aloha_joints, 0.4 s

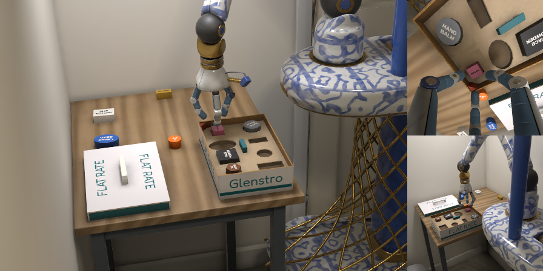R joints 7 36 28 119 -32 34 15, 439 109 102, -1 -2 -100, 88 48 -2, 45, tips 0 -31 147, 27 15 146, -26 15 147. Torso joints 595. Base. Camera 716 1692 959, -13 -86 -50, -98 18 -5
[0.117, 0.623, 0.487, 2.077, -0.552, 0.588, 0.269, 0.32, 0.000, -0.031, 0.147, 0.027, 0.015, 0.146, -0.026, 0.015, 0.147, 0.595, 0.000, 0.000, 0.000]

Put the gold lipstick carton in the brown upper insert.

[0.300, 0.631, 0.424, 2.038, -0.493, 0.574, 0.320, 0.33, 0.000, -0.031, 0.147, 0.027, 0.015, 0.146, -0.027, 0.016, 0.147, 0.594, 0.000, 0.000, 0.000]
